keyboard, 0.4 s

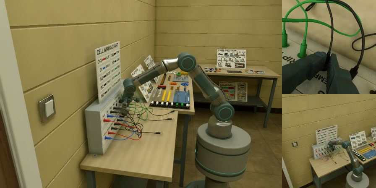R -116 628 1346, -17 93 34, -17 31 -94, 8. Base. Camera 716, 0 34 94, 100 0 0

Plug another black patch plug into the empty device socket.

> d2 r6 s3 z10
